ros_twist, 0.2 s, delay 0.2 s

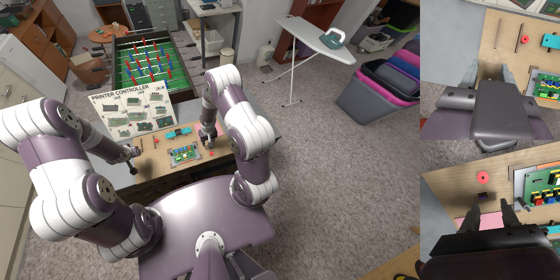R 400 -148 76, 1 1 -100, 0 100 1, 46. L 438 255 133, 48 8 -87, 3 -100 -8, 49. Base. Camera 6 -22 808, 48 -17 -86, -33 -94 0

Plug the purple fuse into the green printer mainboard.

right_twist: {linear: {x: 0.000, y: -0.010, z: -0.011}, angular: {x: 0.00, y: 0.00, z: 0.00}}
right_gripper: {position: 0.046}
left_twist: {linear: {x: 0.000, y: 0.002, z: -0.001}, angular: {x: 0.00, y: 0.00, z: 0.00}}
left_gripper: {position: 0.049}
cmd_vel: {linear: {x: 0.000, y: 0.000}, angular: {z: 0.00}}
